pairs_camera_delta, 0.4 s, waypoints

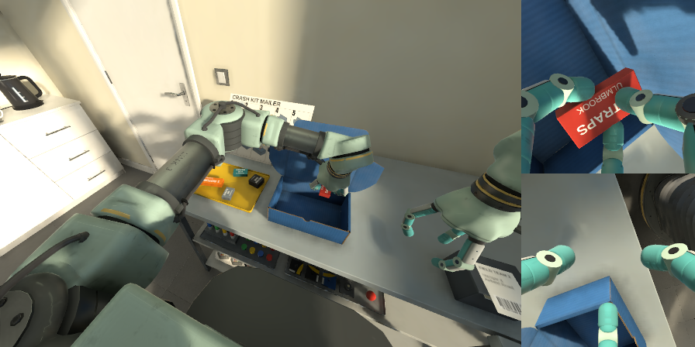R 361 147 371, 0 74 67, -97 17 -19, 59, tips 0 -38 147, 33 19 147, -32 19 147. L 221 42 589, 14 37 92, 27 -91 32, 26, tips 0 15 143, 22 -8 145, -23 -8 145. Base. Head 22 42. Camera 1408, 0 -74 -67

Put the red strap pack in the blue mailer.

R: position x=-1 y=+0 z=+0 grip=+1 thumb thumb_x=+0 thumb_y=+0 thumb_z=+0 index index_x=+0 index_y=+1 index_z=+0 middle middle_x=+0 middle_y=+1 middle_z=+0 | L: position x=+19 y=+16 z=+8 rotation rx=+0.4 ry=+2.8 rz=+2.0 grip=-15 thumb thumb_x=+0 thumb_y=+0 thumb_z=+0 index index_x=-13 index_y=+3 index_z=-5 middle middle_x=+13 middle_y=+2 middle_z=-5 | base forward=+0 left=+0 turn_left=+0.0
